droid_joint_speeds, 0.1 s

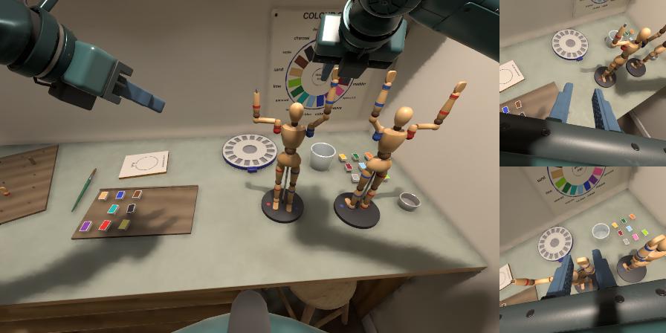R joints 102 39 -73 108 62 -98 74, 540 -163 403, 70 -10 -71, -18 -98 -4, 30. L joints 80 56 -45 125 83 -85 30, 451 163 392, 58 -41 -70, -58 -82 0, 30. Torso joints 412. Base. Head 0 41. Camera 113 0 548, 75 0 -66, 0 -100 0

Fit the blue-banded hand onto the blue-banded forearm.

[0.04, 0.05, 0.07, 0.27, 0.09, -0.18, 0.17, 0.73, 0.00, 0.00, 0.00, 0.00, 0.00, 0.00, 0.00, 0.73, 0.000, 0.000, 0.000, 0.00, 0.00, 0.00]
